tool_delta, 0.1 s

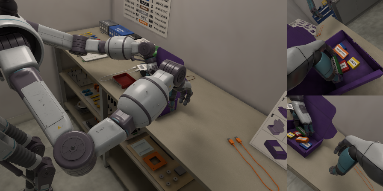R 195 666 899, 0 100 1, 68 -1 74, 60, tips 22 18 153, 29 98 155, 6 98 155. L 103 796 1188, 0 100 0, -59 0 81, 81, tips 22 -4 154, 30 -105 155, 6 -106 154. Base. Camera 1697, 3 57 82, 100 -6 0

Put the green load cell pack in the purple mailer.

R500500500t500500500i500499500m500500500 L500500502500500500485t501487500i500509500m500505500 B500500500
